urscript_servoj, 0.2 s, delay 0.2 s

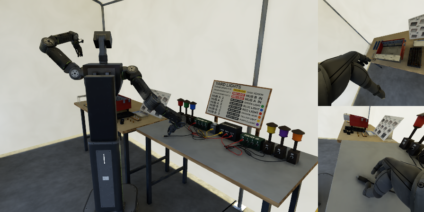R joints -52 26 45 66 112 -73 -79, 40 -492 849, -1 49 -87, 100 1 0, 15, tips 14 20 91, 14 59 92, 6 37 62, -9 34 55, -18 33 50. L joints -9 131 34 98 116 -70 30, 479 304 1461, 0 0 -100, -100 0 0, 81, tips 13 10 103, 18 -89 104, 3 -90 105, -11 -90 102, -24 -88 86. Torso joints 890. Base. Camera -1594 -352 1570, 96 -4 -28, -4 -100 0
servoj([-0.9106, 0.4559, 0.7848, 1.1575, 1.9574, -1.2758, -1.3715]) # right
rq_move(208) # right
set_thumb([0.014, 0.020, 0.091]) # right
set_index([0.014, 0.059, 0.092]) # right
set_middle([0.006, 0.037, 0.062]) # right
set_ring([-0.009, 0.034, 0.055]) # right
set_little([-0.018, 0.033, 0.050]) # right
servoj([-0.1485, 2.2784, 0.5992, 1.7068, 2.0262, -1.2156, 0.5212]) # left
rq_move(0) # left
set_thumb([0.013, 0.010, 0.103]) # left
set_index([0.018, -0.089, 0.104]) # left
set_middle([0.003, -0.090, 0.105]) # left
set_ring([-0.011, -0.090, 0.102]) # left
set_little([-0.024, -0.088, 0.086]) # left
set_torso([0.890])
set_base([0.000, 0.000, 0.0000])

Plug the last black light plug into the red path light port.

servoj([-0.8585, 0.4290, 0.7450, 1.1200, 1.9242, -1.2433, -1.4093]) # right
rq_move(207) # right
